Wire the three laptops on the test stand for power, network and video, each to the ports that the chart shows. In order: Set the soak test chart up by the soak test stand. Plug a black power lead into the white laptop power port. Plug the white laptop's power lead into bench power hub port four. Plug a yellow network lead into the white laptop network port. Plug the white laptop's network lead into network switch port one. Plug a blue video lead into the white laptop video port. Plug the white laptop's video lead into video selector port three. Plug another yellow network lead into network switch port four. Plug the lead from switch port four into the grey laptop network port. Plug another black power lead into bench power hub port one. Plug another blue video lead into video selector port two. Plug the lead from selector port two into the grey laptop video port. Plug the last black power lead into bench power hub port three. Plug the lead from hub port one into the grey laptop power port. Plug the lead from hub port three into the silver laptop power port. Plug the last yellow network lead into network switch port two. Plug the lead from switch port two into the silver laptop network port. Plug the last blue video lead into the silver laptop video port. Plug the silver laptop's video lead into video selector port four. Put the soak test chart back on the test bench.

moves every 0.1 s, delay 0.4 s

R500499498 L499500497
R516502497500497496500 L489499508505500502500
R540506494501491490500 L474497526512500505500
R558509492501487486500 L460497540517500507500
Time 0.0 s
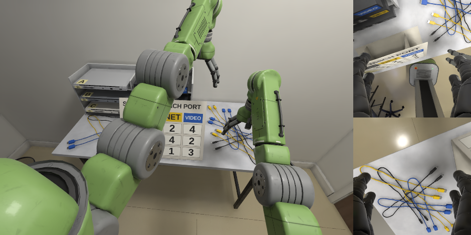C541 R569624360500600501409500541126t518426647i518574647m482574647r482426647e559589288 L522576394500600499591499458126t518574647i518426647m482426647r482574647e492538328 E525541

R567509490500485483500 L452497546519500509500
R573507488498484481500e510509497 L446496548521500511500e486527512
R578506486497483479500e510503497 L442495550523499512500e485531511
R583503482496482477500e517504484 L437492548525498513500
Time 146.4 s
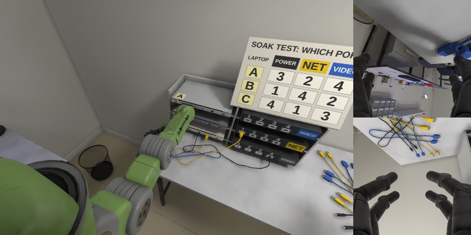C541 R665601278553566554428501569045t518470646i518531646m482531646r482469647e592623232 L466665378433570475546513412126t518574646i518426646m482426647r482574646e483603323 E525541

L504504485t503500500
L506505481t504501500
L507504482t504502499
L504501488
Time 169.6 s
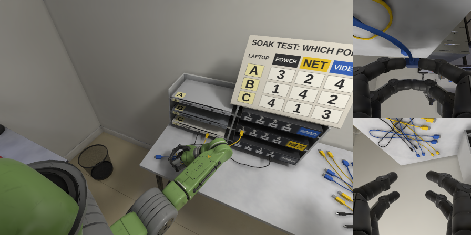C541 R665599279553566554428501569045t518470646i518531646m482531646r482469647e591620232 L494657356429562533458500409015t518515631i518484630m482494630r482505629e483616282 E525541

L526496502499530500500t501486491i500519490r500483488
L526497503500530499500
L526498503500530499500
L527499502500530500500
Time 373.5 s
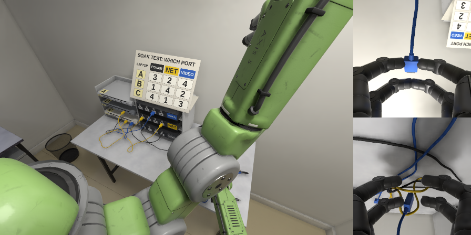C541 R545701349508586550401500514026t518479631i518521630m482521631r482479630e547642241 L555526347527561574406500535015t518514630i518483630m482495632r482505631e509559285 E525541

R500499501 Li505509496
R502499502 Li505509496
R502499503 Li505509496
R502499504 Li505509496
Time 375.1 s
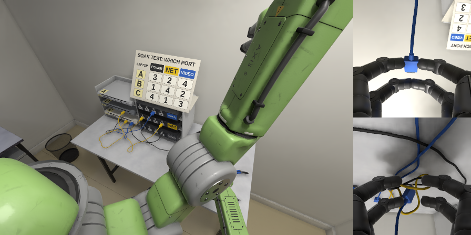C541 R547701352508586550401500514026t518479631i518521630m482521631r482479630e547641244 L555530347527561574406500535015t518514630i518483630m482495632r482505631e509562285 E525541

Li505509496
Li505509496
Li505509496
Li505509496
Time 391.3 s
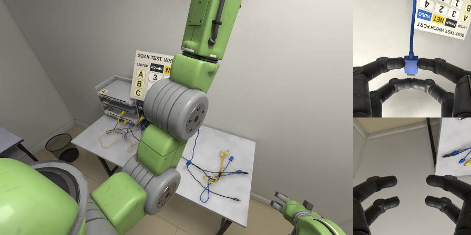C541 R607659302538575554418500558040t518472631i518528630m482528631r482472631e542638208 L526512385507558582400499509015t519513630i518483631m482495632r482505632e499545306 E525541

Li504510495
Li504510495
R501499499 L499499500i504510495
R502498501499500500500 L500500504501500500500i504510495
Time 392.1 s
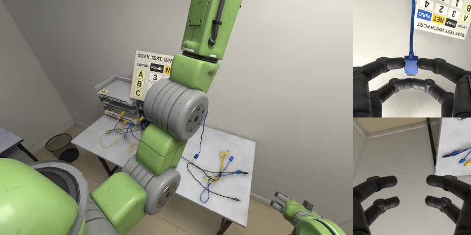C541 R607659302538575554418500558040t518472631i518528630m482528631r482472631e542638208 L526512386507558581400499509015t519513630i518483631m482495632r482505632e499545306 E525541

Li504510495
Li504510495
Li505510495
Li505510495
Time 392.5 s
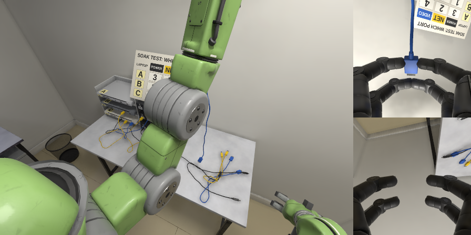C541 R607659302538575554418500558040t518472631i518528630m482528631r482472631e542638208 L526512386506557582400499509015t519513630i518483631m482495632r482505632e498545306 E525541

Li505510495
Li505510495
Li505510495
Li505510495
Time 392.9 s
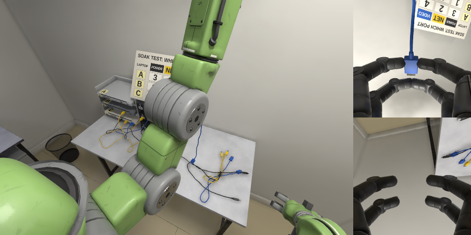C541 R607659302538575554418500558040t518472631i518528630m482528631r482472631e543638209 L526512386507557582400499509015t519513630i518483631m482495632r482505632e499545307 E525541

Li505510495
Li505510495
Li505510495
Li505510495
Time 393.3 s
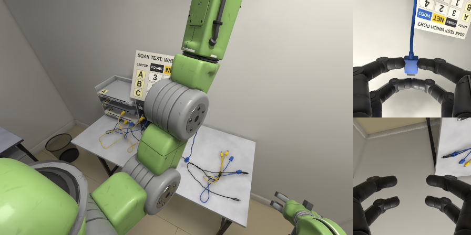C541 R607659302538575554418500558040t518472631i518528630m482528631r482472631e543638208 L526512386506557582400499509015t519513630i518483631m482495632r482505632e499545306 E525541

Li505510495
Li505510495
Li505510495
Li505510495
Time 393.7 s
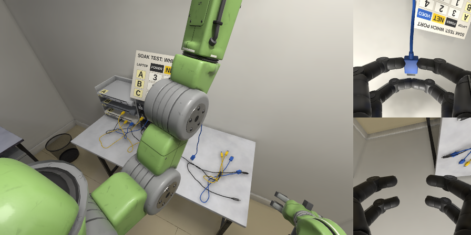C541 R607659302538575554418500558040t518472631i518528630m482528631r482472631e543638208 L526512386507557582400499509015t519513630i518483631m482495632r482505632e499545307 E525541

Li505510495
Li505510495
Li505510495
Li505510495
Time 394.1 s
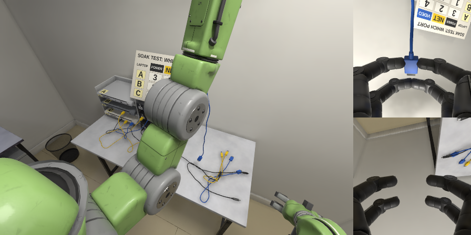C541 R607659302538575554418500558040t518472631i518528630m482528631r482472631e543638208 L526512386507557582400499509015t519513630i518483631m482495632r482505632e499545307 E525541

Li505510495
Li505510495
Li505510495
Li505510495
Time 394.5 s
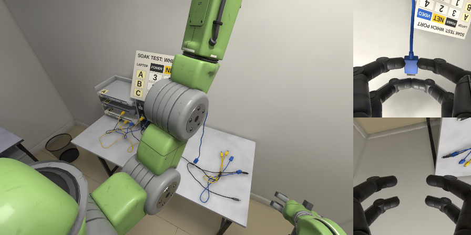C541 R607659302538575554418500558040t518472631i518528630m482528631r482472631e543638208 L526512386507557582400499509015t519513630i518483631m482495632r482505632e499545307 E525541

Li505510495
Li505510495
Li505510495
Li506510495
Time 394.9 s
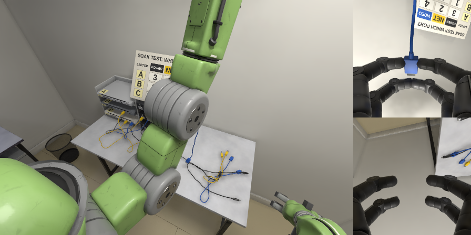C541 R607659302538575554418500558040t518472631i518528630m482528631r482472631e543638208 L526512386507557582400499509015t519513630i518483631m482495632r482505632e499545307 E525541

Li506510495
Li506510495
Li506510495
Li506510495
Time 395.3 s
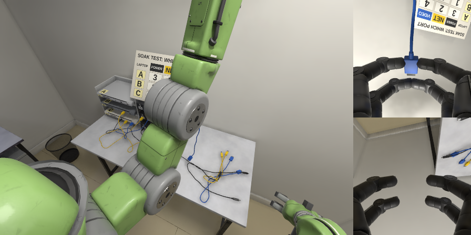C541 R607659302538575554418500558040t518472631i518528630m482528631r482472631e543638208 L526512386507557582400499509015t519513630i518483631m482495632r482505632e499545307 E525541

Li506510495
Li506510495
Li506510495
Li506510495
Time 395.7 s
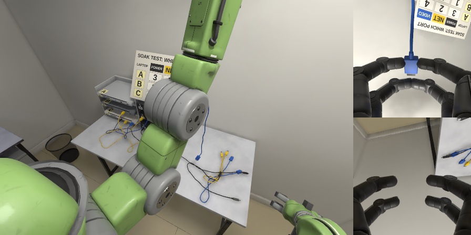C541 R607659302538575554418500558040t518472631i518528630m482528631r482472631e543638208 L526512386507557582400499509015t519513630i518483631m482495632r482505632e499545307 E525541

Li506510495
Li506510495
Li506510495
Li506510495
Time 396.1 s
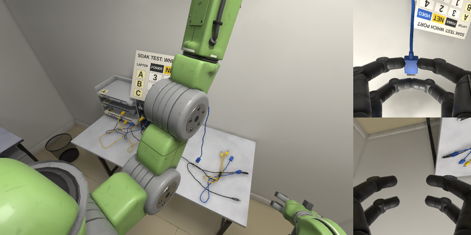C541 R607659302538575554418500558040t518472631i518528630m482528631r482472631e543638208 L526512386507557582400499509015t519513630i518483631m482495632r482505632e499545307 E525541

Li506510495
Li506510495
Li506510495
Li506510495
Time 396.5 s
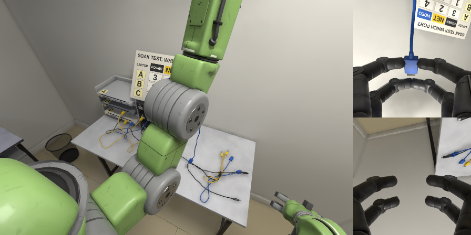C541 R607659302538575554418500558040t518472631i518528630m482528631r482472631e543638208 L526512386507557582400499509015t519513630i518483631m482495632r482505632e499545307 E525541

Li506510495
Li506510495
Li506510495
Li506511495
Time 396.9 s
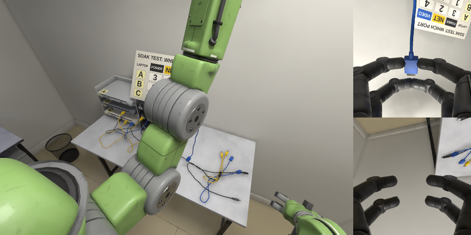C541 R607659302538575554418500558040t518472631i518528630m482528631r482472631e543638208 L526512386507557582400499509015t519513630i518483631m482495632r482505632e499545307 E525541

Li506511495
Li506510495
Li506510495
Li506510495
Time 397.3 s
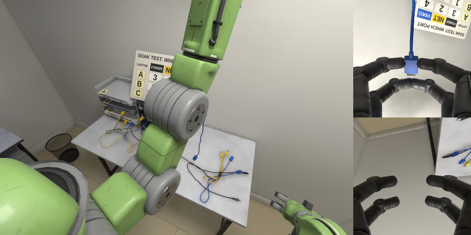C541 R607659302538575554418500558040t518472631i518528630m482528631r482472631e543638208 L526512386507557582400499509015t519513630i518483631m482495632r482505632e499545307 E525541

Li506511495
Li506511495
Li506510494
Li506510494
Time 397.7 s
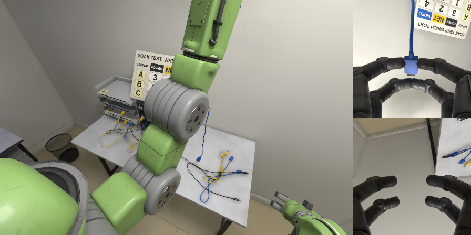C541 R607659302538575554418500558040t518472631i518528630m482528631r482472631e543638208 L526512386507557582400499509015t519514630i518483631m482495632r482505632e499545307 E525541

Li506510495
Li506510495
Li506510495
Li506510495
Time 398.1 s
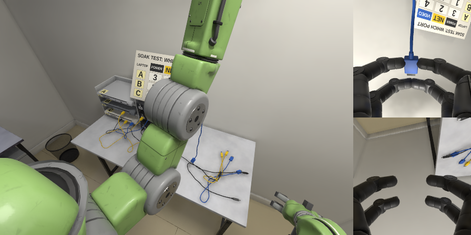C541 R607659302538575554418500558040t518472631i518528630m482528631r482472631e543638208 L526512386507557582400499509014t519514630i518483631m482495632r482505632e499545307 E525541

Li506510495
Li506510495
Li506510495
Li506510495
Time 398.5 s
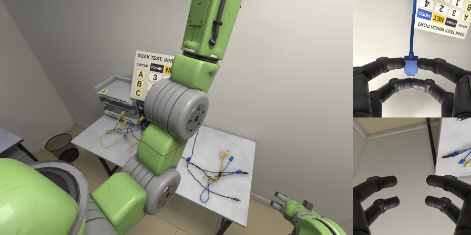C541 R607659302538575554418500558040t518472631i518528630m482528631r482472631e543638208 L526512386507557582400499509014t519514630i518483630m482495632r482505632e499545307 E525541

Li506510495
Li506510495
Li506510495
Li506510495
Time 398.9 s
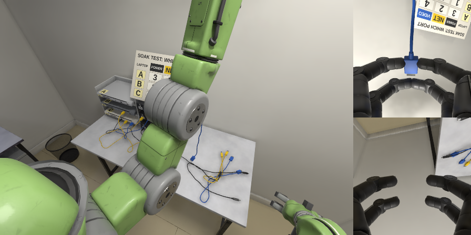C541 R607659302538575554418500558040t518472631i518528630m482528631r482472631e543638208 L526512386507557582400499509014t519514630i518483630m482495632r482505632e499545307 E525541

Li506510495
Li506510495
Li506510495
Li506510495
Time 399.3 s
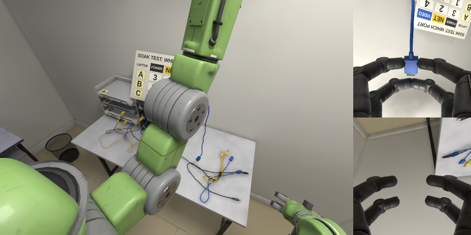C541 R607659302538575554418500558040t518472631i518528630m482528631r482472631e543638208 L526512386507557582400499509014t519514630i518483630m482495632r482505632e499545307 E525541

Li506510495
Li506510496
Li506510496
Li506510495
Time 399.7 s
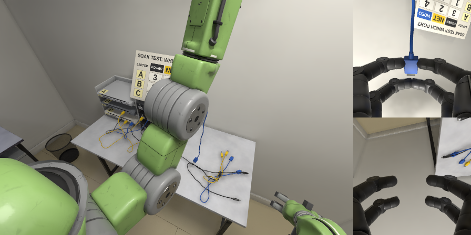C541 R607659302538575554418500558040t518472631i518528630m482528631r482472631e543638208 L526512386507557582400499509014t519514630i518483630m482495632r482505632e499545307 E525541

Li506510495
Li506510495
Li506510495
Li506510495
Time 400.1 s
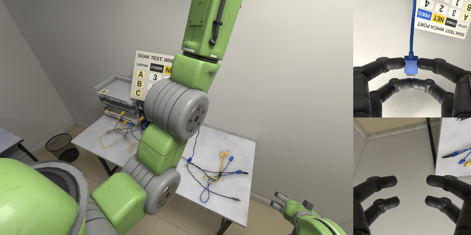C541 R607659302538575554418500558040t518472631i518528630m482528631r482472631e543638208 L526512386507557582400499509015t519513630i518483631m482495632r482505632e499545307 E525541

Li506510495
Li506510495
Li506510495
Li506510495
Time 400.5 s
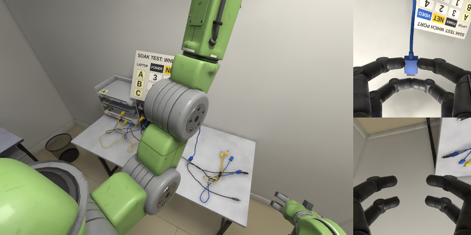C541 R607659302538575554418500558040t518472631i518528630m482528631r482472631e543638208 L526512386507557582400499509015t519513630i518483631m482495632r482505632e499545307 E525541

Li506510495
Li506510495
Li506510495
Li506510495
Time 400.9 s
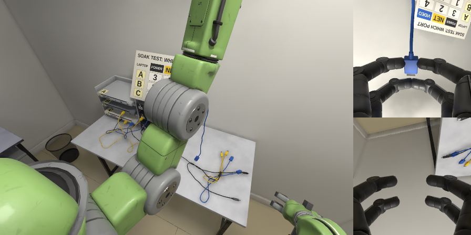C541 R607659302538575554418500558040t518472631i518528630m482528631r482472631e543638208 L526512386507557582400499509015t519513630i518483631m482495632r482505632e499545307 E525541

Li506510495
Li506510495
Li506510495
Li506510495
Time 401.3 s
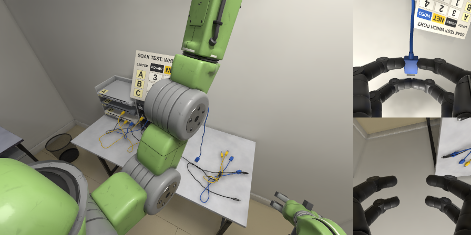C541 R607659302538575554418500558040t518472631i518528630m482528631r482472631e543638208 L526512386507557582400499509015t519513630i518483631m482495632r482505632e499545307 E525541

Li506510495
Li506510495
Li506510495
Li506510495
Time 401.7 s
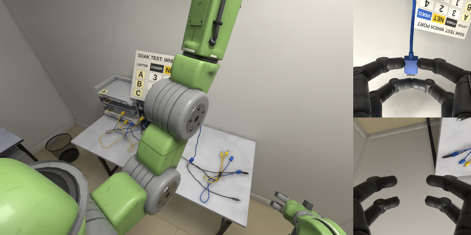C541 R607659302538575554418500558040t518472631i518528630m482528631r482472631e543638208 L526512386507557582400499509015t519513630i518483631m482495632r482505632e499545307 E525541

Li506510495
Li506510495
Li506510495
Li506510495
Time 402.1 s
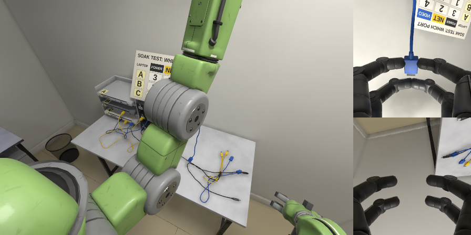C541 R607659302538575554418500558040t518472631i518528630m482528631r482472631e543638208 L526512386507557582400499509015t519513630i518483631m482495632r482505632e499545307 E525541

Li506510495
Li506510495
Li506510495
Li506510495
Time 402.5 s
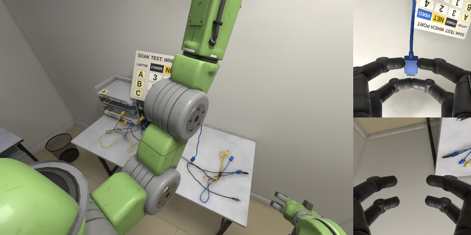C541 R607659302538575554418500558040t518472631i518528630m482528631r482472631e543638208 L526512386507557582400499509015t519513630i518483631m482495632r482505632e499545307 E525541

R499501501 Li506510495
R499502503 Li506510495
R499504507 Li506510495
R499506513 Li506510495
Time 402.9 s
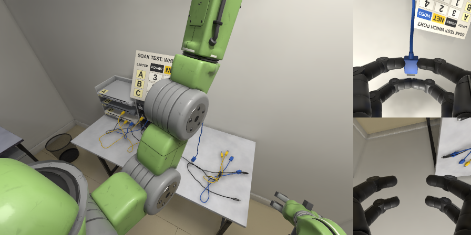C541 R607659302538575554418500558040t518472631i518528630m482528631r482472631e543638208 L526512386507557582400499509015t519513630i518483631m482495632r482505632e499545307 E525541

R498507517 Li506510495
R497508519 Li506510495
R497508519 Li506510495
R497507519 Li506510495
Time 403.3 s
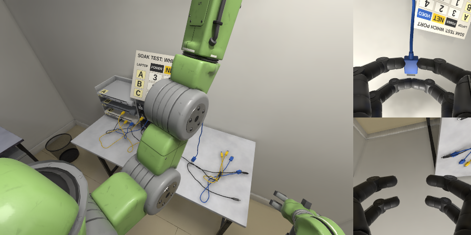C541 R607660303538575554418500558040t518472631i518528630m482528631r482472631e543638209 L526512386507557582400499509015t519513630i518483631m482495632r482505632e499545307 E525541

R497508518 Li506510495
R497509518 Li506510495
R497508518 Li506510495
R497507518 Li506510495
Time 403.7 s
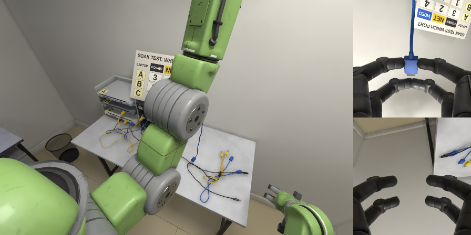C541 R606664312538575553418500558040t518472631i518528630m482528631r482472631e547639214 L526512386507557582400499509015t519513630i518483631m482495632r482505632e499545306 E525541

R498507514 Li506510495
R498505509 Li506510495
R498502505 Li506510495
Li506510495
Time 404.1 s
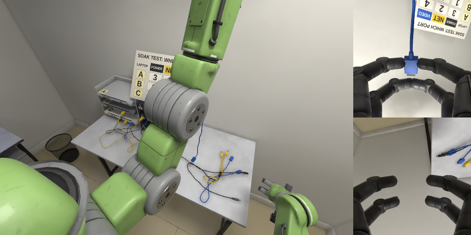C541 R605668320538575554418500558040t518472631i518528630m482528631r482472631e550640219 L526512386507557582400499509015t519513630i518483631m482495632r482505632e499545306 E525541

Li506510495
Li506510495
Li506510495
Li506510495
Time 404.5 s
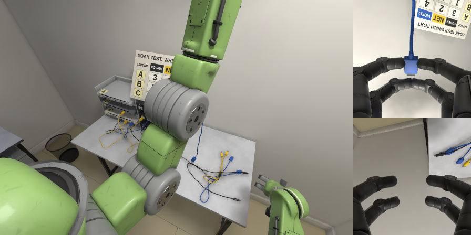C541 R605670325538575554418500558040t518472631i518528630m482528631r482472631e551641222 L526512386507557582400499509015t519513630i518483631m482495632r482505632e499545306 E525541

R501498499 L499500501i506510495
R503496499 L501500505i506510495
R506493499499501501500 L504502512502500500500i506510495
R510489499498501502500 L506504520503500500500i506510495
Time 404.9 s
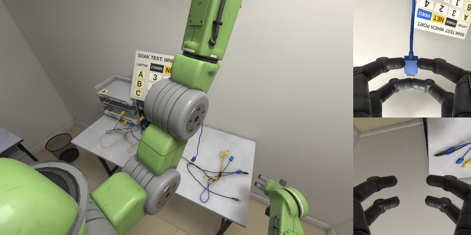C541 R605670325538575554418500558040t518472631i518528630m482528631r482472631e551641223 L526512386507557582400499509015t519513630i518483631m482495632r482505632e499545306 E525541

R514486499497501502500 L508506526503500499500i506510495
R515484499497502502500 L509506528504500499500t499493496i506511495m500514491r500487492
R515484499497502502500 L509507528504500500500t499491495i505513493m500516489r500485490
R514483499497502502500 L509506527504500500500i505515492m500518488r500483489
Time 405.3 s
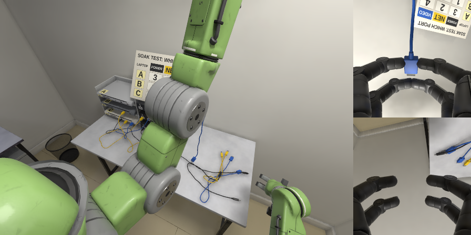C541 R606669325538576553419500558040t518472631i518528630m482528631r482472631e552640224 L527512389507556582400499508015t519513630i518483631m482495632r482505632e499546308 E525541

R514483498496502502500 L509505526505500499500t500489494i505517491m500519486r500481487
R514482498496501502500 L510505527505500499500t501488493i505519489m500521484r500480485
R515484498497501503500 L510507527505501499500t501487492i505521488m500522483r500478484
R515484498497502503500 L509507527505501499500i505521488
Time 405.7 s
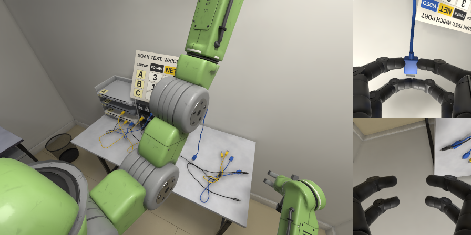C541 R612664324537579550420500560040t518472631i518528630m482528631r482472631e555638229 L530515399507553584400499508014t518513630i518483631m482495632r482505632e500547313 E525541

R515484498497502502500 L508506527504500500500i505521488
R514485498497501502500 L508505526504500500500i505521488
R512487498498501502500 L507504522504500499500i505521488
R508491499498501501500 L505503515i505521488
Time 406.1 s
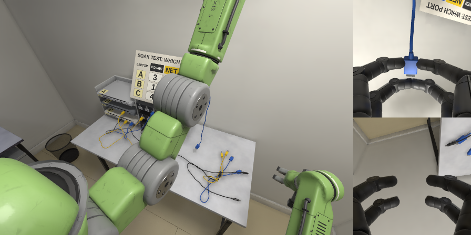C541 R618657324535582545421500561040t518472631i518528630m482528631r482472631e560634236 L535517411507549587400499508014t518513630i518483631m482495632r482505631e502548317 E525541

R504494499 L502501508i505521488
Lt500488493i505519490m500520485r500480486
L498499498501501500500t500492496i505513494m500515491r500486491
Lt500494496i505510495m500512492r500488493
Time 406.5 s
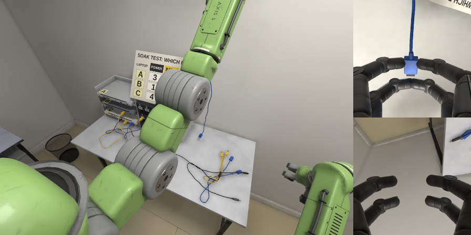C541 R625650323532586540422500563040t518472631i518528630m482528631r482472631e565629241 L539520424507544590400499508014t518513630i518483631m482495632r482505631e502546320 E525541

L499499499501500500500i505510495
Li505510495
Li505510495m500513492
Li505510495
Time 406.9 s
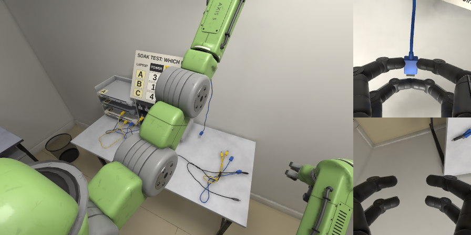C541 R626649323532586539423500563040t518472631i518528630m482528631r482472631e566628242 L540521427508543590400500509014t518513630i518483631m482495632r482505631e502546321 E525541

L498499498t500494497i505510495
Li505510495
Li505510495
Li505510495
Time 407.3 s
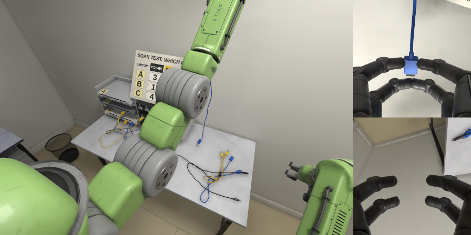C541 R626649323533586539423500563040t518472631i518528630m482528631r482472631e566628242 L540521427507542590400499509014t518513630i518483631m482495632r482505632e502546321 E525541

L499501500i505510495
L500503502i505510495
L501506505i505510495
L503509508i505510495
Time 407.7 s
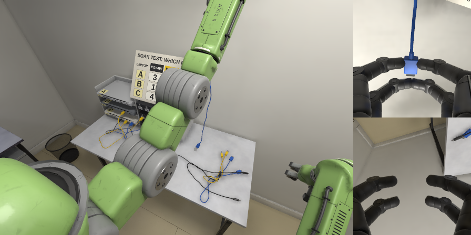C541 R626649323533586539423500563040t518472631i518528630m482528631r482472631e566628242 L540521427508542590400499509015t518513630i518483631m482495632r482505632e502546321 E525541

L504513511i505510495
L504515512i505510495
L502515508i505510495
L499512501500499500500i505510495
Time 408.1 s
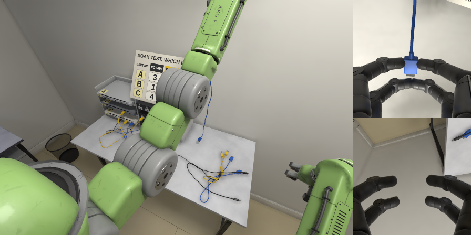C541 R626649323533586539423500563040t518472631i518528630m482528631r482472631e566628242 L541522428507542590400499508015t518513630i518483631m482495632r482505632e502546322 E525541

L495509491500498499500i505510495
L490507479500497499500i505510495
L486506471500496500500t500493496i505511495m500514491r500487492
L484504468500495500500t500492495i505513493m500516489r500485490
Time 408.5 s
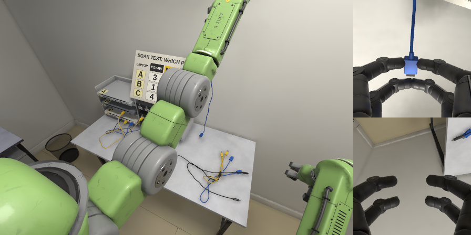C541 R626649323533586539423500563040t518472631i518528630m482528631r482472631e566628242 L543528433507542590400499508015t518513630i518483631m482495632r482505632e503548323 E525541

L484504467500494500500t500490494i505515492m500518488r500483489
L484504467500494501500t500489493i505517490m500519486r500482487
L485504467499495501500t501488493i505519490m500521485r500480486
L485504468499495500500t501487492i505521488m500523483r500478484
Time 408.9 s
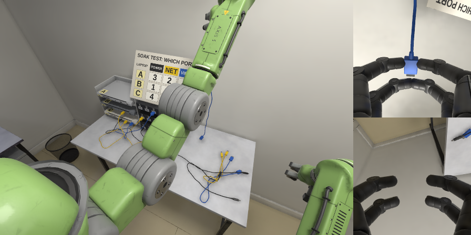C541 R626649323533586539423500563040t518472631i518528630m482528631r482472631e566628242 L540532426504542591400500505014t518513630i518483631m482495632r482505632e503558321 E525541

Re501499501 L484505468499494500500i505521488e503518490
L484506467499494500500i505521488
L484508467499495500500t500487491i505521488
L484510469500495500500i505521488
